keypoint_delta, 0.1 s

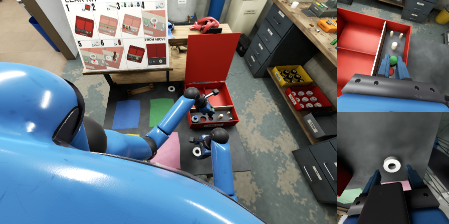R 168 779 198, -21 98 -2, 7 0 -100, 73. L 253 698 410, 64 77 7, 11 0 -99, 20. Base. Head 26 60. Camera 825, 0 87 50, 100 0 0

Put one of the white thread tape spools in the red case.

R500515501500500500500501500 L512518499498499520502499481 B500500500 E499500
